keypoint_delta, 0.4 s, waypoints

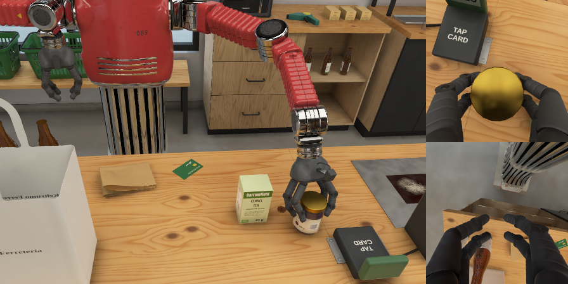R -418 540 928, 0 100 0, 94 0 33, 24, tips 18 -20 147, 18 20 147, -18 20 146, -18 -20 147. L 283 670 608, 13 91 -39, -95 0 -32, 52, tips 18 34 146, 18 -34 146, -18 -37 147, -18 38 147. Camera 730, 3 60 80, 100 -5 0

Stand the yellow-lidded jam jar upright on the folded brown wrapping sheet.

R500500500504500502496500499i500500500m500501500r500500500 L500497500515500505484500494t500486497i500522494m500526494r500474494
